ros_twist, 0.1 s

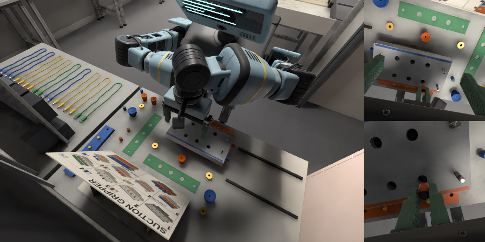R 389 7 128, 1 -2 -100, 1 -100 2, 14. L 562 44 308, 0 0 -100, 0 -100 0, 110. Base. Camera 820 155 729, -52 -25 -82, -47 88 3

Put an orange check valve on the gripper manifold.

right_twist: {linear: {x: 0.000, y: 0.003, z: -0.004}, angular: {x: 0.02, y: -0.02, z: 0.00}}
right_gripper: {position: 0.008}
left_twist: {linear: {x: 0.000, y: 0.000, z: 0.000}, angular: {x: 0.00, y: 0.00, z: 0.00}}
left_gripper: {position: 0.110}
cmd_vel: {linear: {x: 0.000, y: 0.000}, angular: {z: 0.00}}
